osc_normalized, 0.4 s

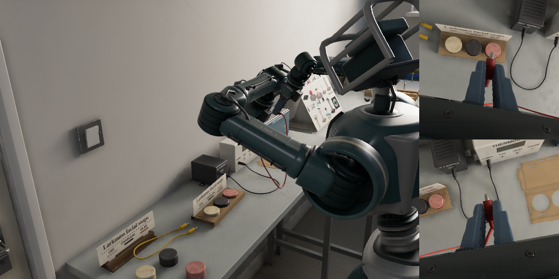R 441 -270 1140, 50 0 -87, -1 -100 0, 11. L 441 -30 1139, 50 0 -87, -1 -100 0, 11. Base. Camera -176 1018 1604, 54 -75 -37, -82 -57 -4

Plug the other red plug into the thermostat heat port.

[0.000, 0.000, 0.000, 0.000, 0.000, 0.000, 0.99, 0.000, 0.000, 0.000, 0.000, 0.000, 0.000, 0.99, 0.000, -0.429, -0.002]
